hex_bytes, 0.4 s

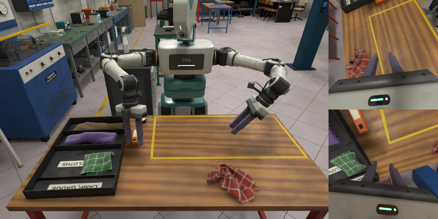R -141 583 667, 5 97 -25, 88 -16 -44, 46. L 303 573 736, -58 82 1, 15 9 98, 40. Base. Camera 1535, -1 53 85, 100 2 0

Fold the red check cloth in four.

959ADA82668A7E49DD9B1800800800800800800AFC800800800
